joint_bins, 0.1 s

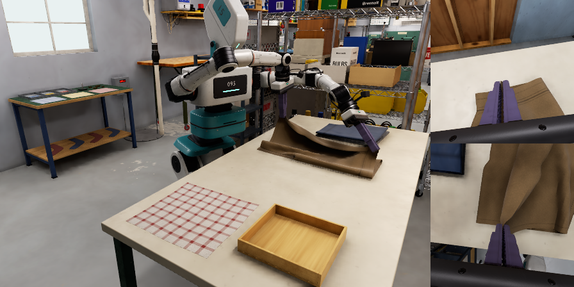R joints 119 -11 -95 81 -59 78 76, 329 168 127, -2 12 -99, 23 -97 -12, 3. L joints 96 33 -100 70 -113 47 61, 757 213 74, 72 -8 -69, 11 -97 22, 5. Torso joints 230. Base. Camera 1287 -919 499, -76 55 -34, 59 81 -2

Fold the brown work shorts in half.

119 128 136 128 117 136 132 0 128 128 128 128 128 128 128 0 128 128 128 128
